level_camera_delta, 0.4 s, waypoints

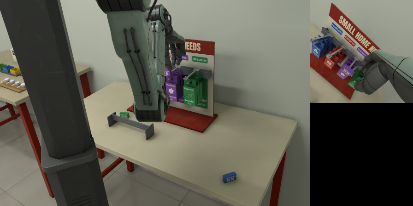R 39 437 1163, 4 100 -2, 49 0 87, 40, tips 19 26 149, 30 86 150, 8 86 150, -13 49 80. Base. Camera 1522, -4 47 88, 100 9 0

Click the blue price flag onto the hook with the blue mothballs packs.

R585542379480454486499t500500500i500500500m500500500r500500499 B500500500
